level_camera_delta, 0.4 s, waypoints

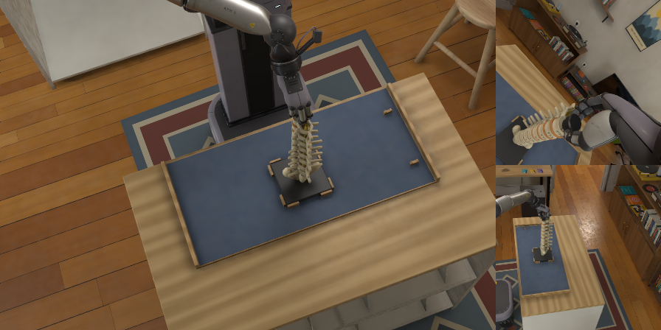R 20 1310 757, -1 100 2, 29 2 -96, 22, tips 11 23 104, 20 58 105, 5 58 105, -9 34 52. Base. Camera 2475, -7 90 43, 100 7 0

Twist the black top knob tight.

R500496498497630501485t505526489i498487496m500486495r500500497 B500500500
